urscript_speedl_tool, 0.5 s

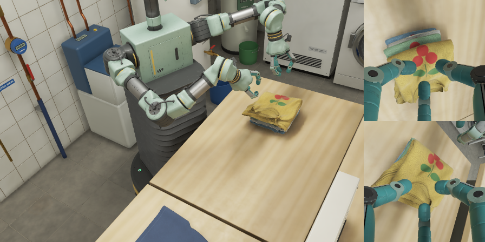R 211 893 1203, 57 71 42, 78 -31 -54, 35, tips 0 -28 146, 21 12 145, -21 12 145. L 349 905 1322, 21 95 -23, 94 -26 -23, 29, tips 0 26 145, 18 -11 145, -19 -11 144. Base. Camera 1900, -6 65 75, 100 9 0

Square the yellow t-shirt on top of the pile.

speedl(in_tool([-0.050, -0.046, -0.006, -0.01, 0.18, -0.61]), a=5) # right
rq_move(179) # right
set_thumb([0.000, 0.000, 0.000]) # right
set_index([0.000, 0.000, 0.000]) # right
set_middle([0.000, 0.000, 0.000]) # right
speedl(in_tool([-0.053, -0.061, 0.025, -0.01, -0.11, 0.15]), a=5) # left
rq_move(183) # left
set_thumb([0.000, 0.000, 0.000]) # left
set_index([0.000, 0.000, 0.000]) # left
set_middle([0.000, 0.000, 0.002]) # left
set_base([0.000, 0.000, 0.000])
